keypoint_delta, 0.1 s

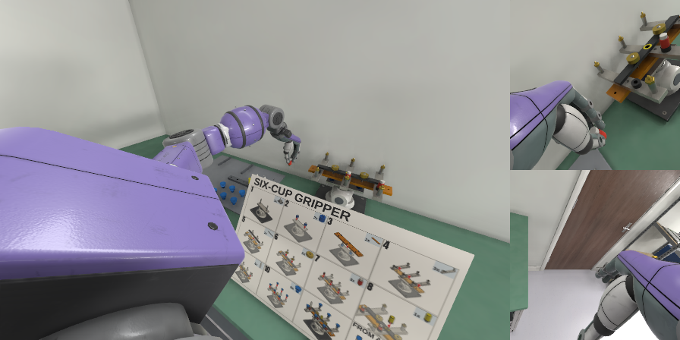R 460 41 -347, 0 100 0, 96 0 29, 96, tips 15 -12 123, 21 106 124, 4 106 125, -13 107 122. L 147 335 630, 2 100 3, -80 3 -60, 7, tips 15 -36 125, 24 -57 125, 7 -60 126, -11 -43 56. Base. Head 63 32. Camera 516, 0 52 85, 100 0 0

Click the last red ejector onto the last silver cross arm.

R500500500t500500500 L542484482506500507498500493t499489496i499505498m499508497r500500500 B500500500 E499500
